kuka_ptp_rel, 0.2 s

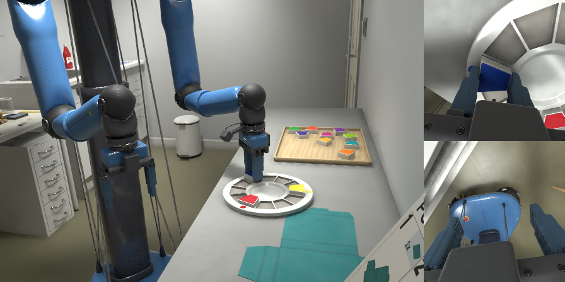R joints -12 4 110 0 -113 12, 439 -142 87, 0 0 -100, 0 -100 0, 94. L joints 2 0 105 0 -104 73, 432 229 35, 0 0 -100, 97 -25 0, 40. Torso joints 735. Camera 1193 -393 474, -80 51 -32, 55 83 -6

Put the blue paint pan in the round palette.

L: PTP_REL {A1 0.04, A2 -0.06, A3 -0.28, A4 0.00, A5 0.34, A6 -0.04}
L: GRIP(34.4)
